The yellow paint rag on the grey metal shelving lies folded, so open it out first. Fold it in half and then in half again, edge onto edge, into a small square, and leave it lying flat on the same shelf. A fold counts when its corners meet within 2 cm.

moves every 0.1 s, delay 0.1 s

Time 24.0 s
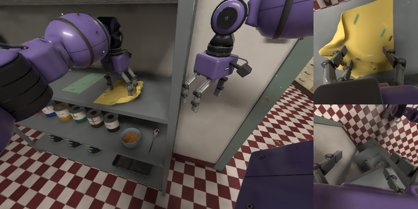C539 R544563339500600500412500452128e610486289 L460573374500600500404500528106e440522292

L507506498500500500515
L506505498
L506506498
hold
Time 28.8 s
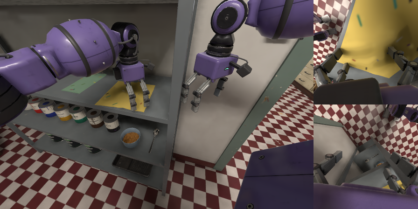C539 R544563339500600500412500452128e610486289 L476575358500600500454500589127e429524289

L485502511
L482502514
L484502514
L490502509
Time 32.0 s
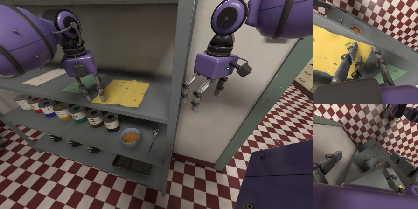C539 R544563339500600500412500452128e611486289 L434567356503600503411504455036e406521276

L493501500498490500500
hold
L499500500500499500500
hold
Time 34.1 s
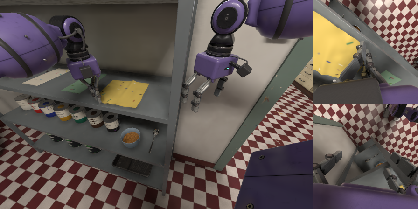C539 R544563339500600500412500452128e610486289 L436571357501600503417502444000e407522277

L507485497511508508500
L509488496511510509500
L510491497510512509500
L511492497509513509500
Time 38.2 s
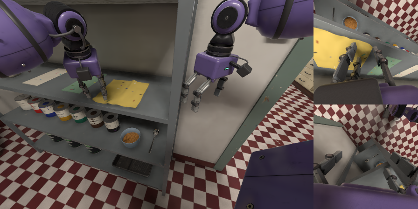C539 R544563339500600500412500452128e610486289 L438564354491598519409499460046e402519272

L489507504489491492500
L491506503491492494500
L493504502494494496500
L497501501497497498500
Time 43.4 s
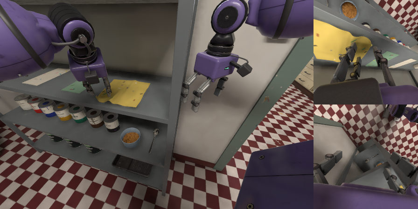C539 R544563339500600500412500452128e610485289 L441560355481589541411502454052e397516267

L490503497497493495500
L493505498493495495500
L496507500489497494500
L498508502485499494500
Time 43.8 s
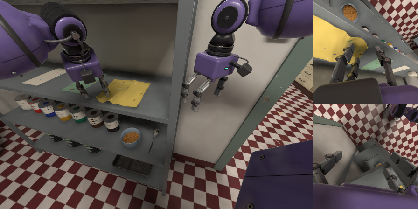C539 R544563339500600500412500452128e610485289 L438562354486594531415505447059e398517268

L498508503483500494500
L499508503483500493500
L498507502485500494500
L498507501488500496500
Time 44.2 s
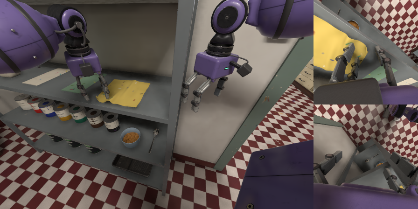C539 R544563339500600500412500452128e610485289 L437566355496600506416500446059e406519276

L499508501493499498500
L500510501497499499500
L500509500
L500506500500500500491
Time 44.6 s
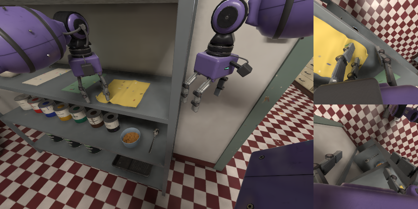C539 R544563339500600500412500452128e610485289 L437570356498600499416498446059e409521278

L501503501
L503502502500500501484
L504502503
L503502502499500501484
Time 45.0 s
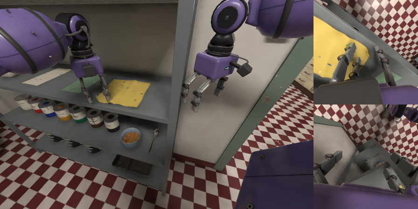C539 R544563339500600500412500452128e610485289 L438570357498600499416498446044e410521279

L502503502
L503503503500500501492
L504503503
L503502502499500501490
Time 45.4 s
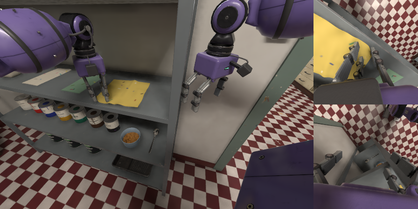C539 R544563339500600500412500452128e610485289 L440570357498600498416497446029e412521280

L503502502499500501490
L503502503500500501490
L503502503
L504502502500500501495
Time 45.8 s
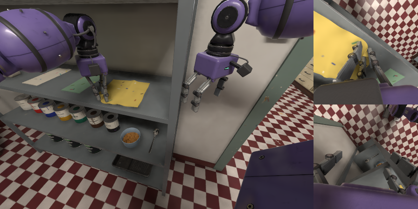C539 R544563339500600500412500452128e610485289 L441570358497600498416496446011e414521281

L504502502
L503502503500500500495
L503502503
L503502502
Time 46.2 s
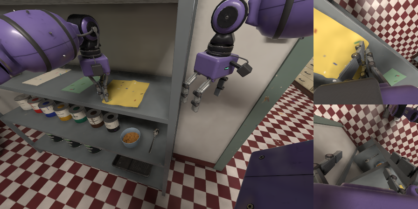C539 R544563339500600500412500452128e610485289 L443571359497600497416496446000e416521282

L503501501
L502500501501501500500
L503495500506502501500
L503489498511504502500
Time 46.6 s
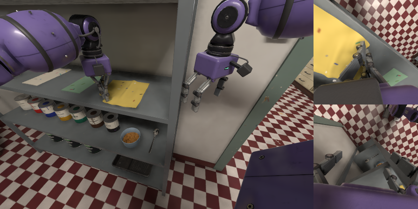C539 R544563339500600500412500452128e610485288 L444570360496600501415497447000e415520281

L503487496512507504500
L505488496512508505500
L507491497511509506500
L506492497510509506500
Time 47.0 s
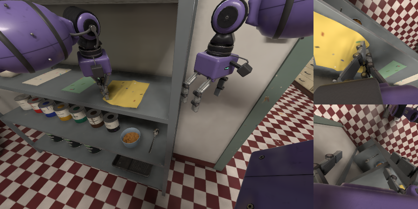C539 R544563339500600500412500452128e610485289 L446565358490597521410499457000e407518276

L505493497509508506500
L504494497508507505500
L503497498504505503500
hold
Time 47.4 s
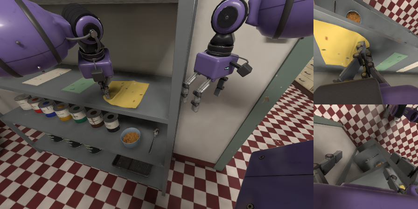C539 R544563339500600500412500452128e610485289 L448562357485593533406497467000e403516273

hold
hold
hold
L502496499503503504500
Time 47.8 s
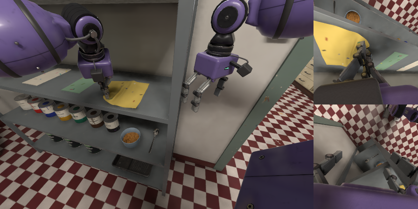C539 R544563339500600500412500452128e610485289 L448562357485593532406497467000e403516273

L503493499507507507500
L503490498508509509500
L502490497508509509500e495490493
L503490498508509509500
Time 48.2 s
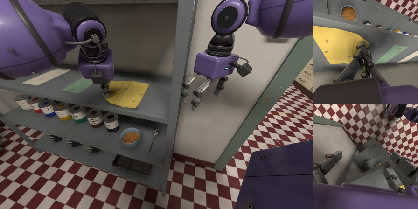C539 R544563339500600500412500452128e610486289 L449559356479587545403488478000e402514270

L505491498507510509500
L508493497504511510500
L510494496502511510500
L513496496500511510500
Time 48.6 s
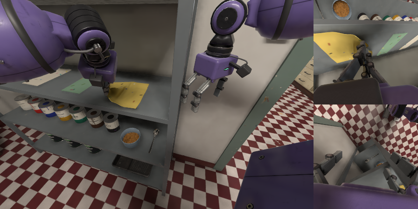C539 R544563339500600500412500452128e610486289 L452556355475580555404475492000e401511269

L514496496499512510500
L515496496499512510500
L514496495499512510500
L513497496499511509500
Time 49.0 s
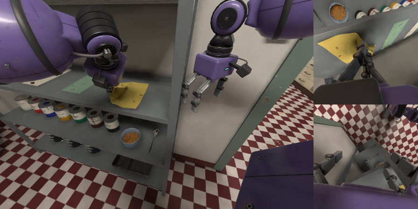C539 R544563339500600500412500452128e610486289 L459554353473576559409460510000e404508271

L510497497500508507500
L506499498500505504500
hold
L500500500
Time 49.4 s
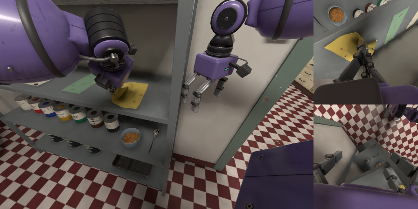C539 R544563339500600500412500452128e610486289 L462554352473574561413454518000e406507272

hold
hold
L505503498498506501500
L511507495495513502500
L514508494494516502500
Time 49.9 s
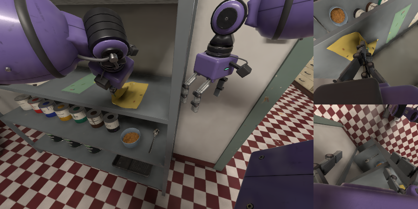C539 R544563339500600500412500452128e610486289 L464555351477576561416453527000e405507271

L514508494494516502500e497500497
L514510494494516503500e498499498
L514511494495516504500
L513514495496515506500
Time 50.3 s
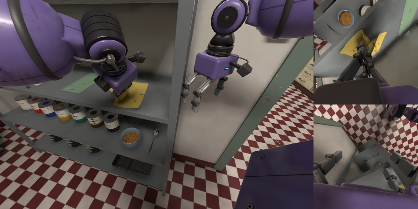C539 R544563339500600500412500452128e610486289 L470559348488580558428453551000e404507271

L512519495496515508500
L512518496497514509500
L510516496497511508500
L506509497498506504500
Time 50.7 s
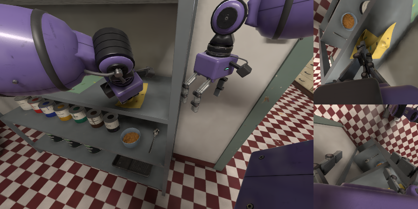C539 R544563339500600500412500452128e610486289 L475567346489582556446448566000e407509274

L502503499500502501500
L500500500
hold
hold
L501501502500500498510
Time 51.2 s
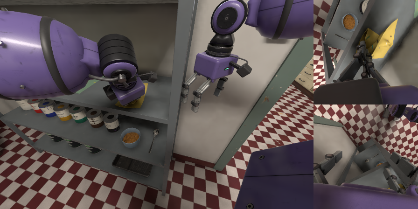C539 R544563339500600500412500452128e610486289 L476567346490582557448447567000e407510274

L502501503500501497517
L502501502500501497500
L501499501501501498523
L501495499501501498500
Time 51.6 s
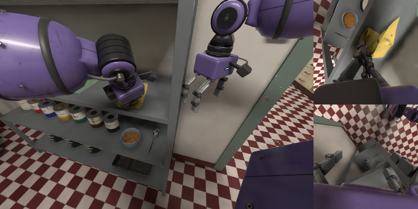C539 R544563339500600500412500452128e611486289 L477568347493582557447449568000e406511273

L500491497500501497522
L498485498499502493500
L495478500499503489503
L488481505499499487500
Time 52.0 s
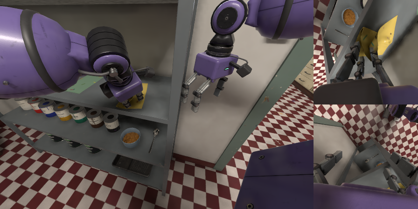C539 R544563339500600500412500452128e610486289 L476562346501582557445453569026e401510269

L484489511498494487505e486503487
L483497515497489489500
L483500517496486490505
L483502517496486490500
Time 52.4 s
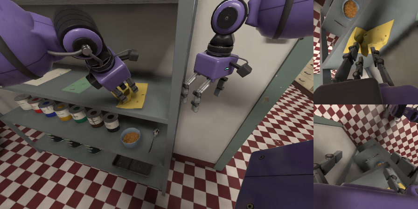C539 R544563339500600500412500452128e610486289 L469558351510583555430467563035e397512266

L482502516496486491506
L482502516496485491500
L482501516496485491505
L483502516496486491500
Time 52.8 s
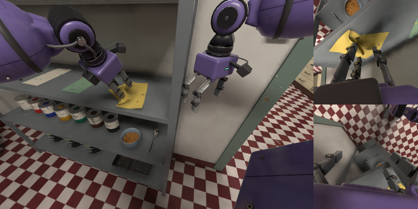C539 R544563339500600500412500452128e610486289 L461559359511585551414483547046e397515266

L483502517496486491505
L483502517496485491500
L482501516497485491505
L483502515496486491500
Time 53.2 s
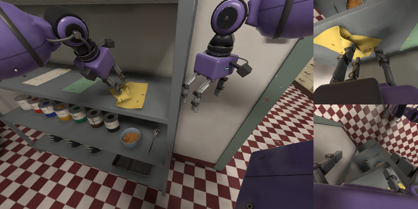C539 R544563339500600500412500452128e610485289 L454559366512587548404498527055e398517268

L485503515494488493500
L491505513490493498500
L495507510486497503500
L498509508484499506500
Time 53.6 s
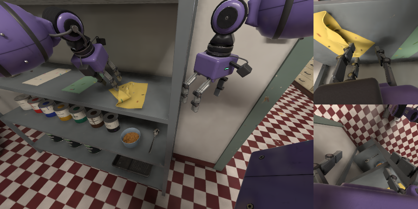C539 R544563339500600500412500452128e611486289 L448561372512592538401508513058e406518275

L498509508483500506500
L498508508483500505500
L499508508484500505500
L500506506488500505500
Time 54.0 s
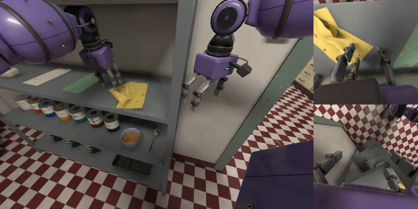C539 R544563339500600500412500452128e611486289 L447565375505599513401504511058e429516288

L500504504492500504500
L498502503494500503500
L499501501
hold
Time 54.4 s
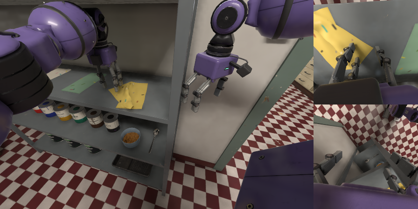C539 R544563339500600500412500452128e610486289 L447567377502600500401502511058e449517293

hold
hold
hold
L500505501500500500503
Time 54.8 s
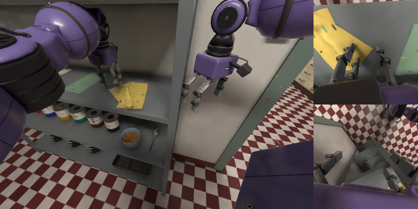C539 R544563339500600500412500452128e610486289 L447567377501600500401501511058e448517293

L498509501500500500503
L498510500500500500503
L500508500500500500495
L502505500
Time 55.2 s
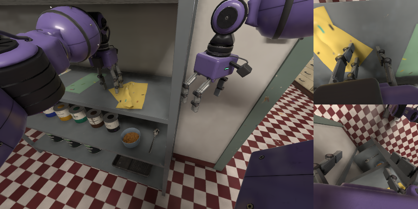C539 R544563339500600500412500452128e611486289 L447570377501600500401501511061e446519293

L503502500500500500485
L504502500
L504502500500500500478
L503502500
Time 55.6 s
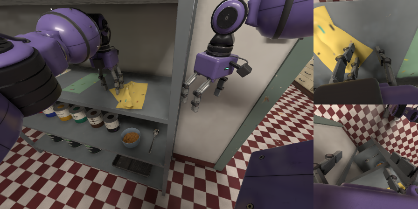C539 R544563339500600500412500452128e610486289 L448570377501600500401501511048e445519293

L503502501500500501490
L504502501500500502500
L504502500500500502490
L504502500500500502490
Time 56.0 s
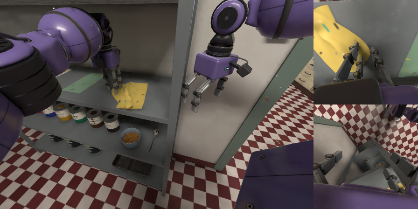C539 R544563339500600500412500452128e610486289 L450570377500600500401500511028e445519293

L504502500500500502490
L505502500500500502500
L504502500500500502493
L505502500
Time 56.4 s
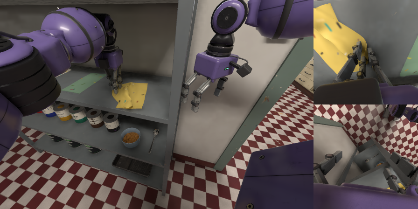C539 R544563339500600500412500452128e610486289 L452570377497600500401497511011e446519293

L505502500
L504502499500500500495
L504502499
L503502500
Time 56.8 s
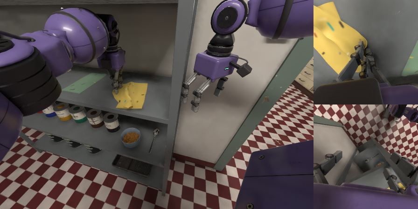C539 R544563339500600500412500452128e610486289 L454571376496600500401496511000e445519293

L503500500501500500500
L504493500506498503500
L505485499511496506500
L505483498513494508500
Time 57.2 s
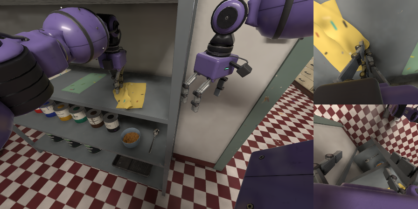C539 R544563339500600500412500452128e610485289 L455569376493600506401492508000e436515290

L506487499514493509500
L508489501514493508500
L509486501514492508500
L511485500513491507500e501484496
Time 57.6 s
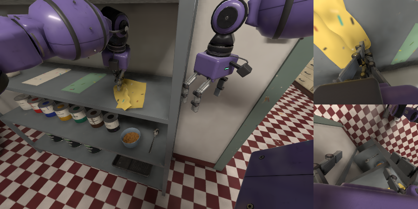C539 R544563339500600500412500452128e611485288 L458564376478594525402479495000e430510286

L502498498500500500500
hold
hold
hold
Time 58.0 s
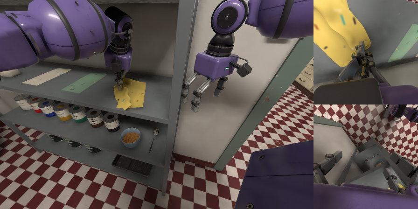C539 R544563339500600500412500452128e611485289 L458564376477594526403478493000e430510287

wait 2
Le500506502
Le498514503
Re500502500 Le498520503
Le499521503
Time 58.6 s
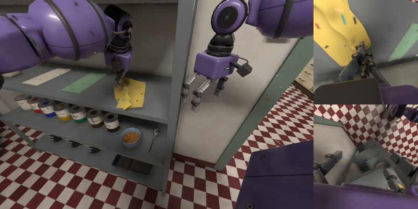C539 R544562339500600500412500452128e610485289 L458562376477594527403478493000e429515288

Le501522504
hold
Le501509502
hold
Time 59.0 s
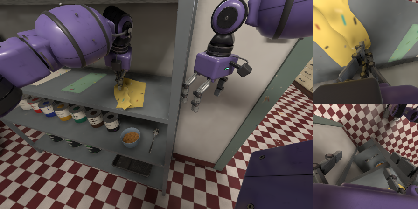C539 R544562339500600500412500452128e611485288 L458563376477594526403478493000e429521289

hold
hold
L504498500506498504500
L507495501511495507500
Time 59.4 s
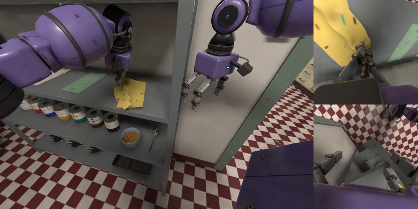C539 R544562339500600500412500452128e611485288 L458563376476593527403477492000e429522289

L509492502513493507500
L510490504513491505500
L512490505513489502500
L513491506512488500500
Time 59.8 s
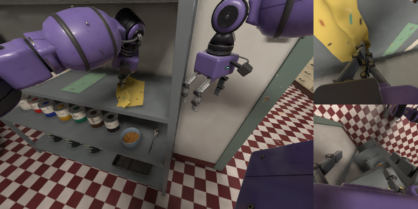C539 R544562339500600500412500452128e611485289 L462559377464584541407472476000e430520289

L516494507510487498500
L518497509509487495500
L519499509508488494500
L516499508506489495500
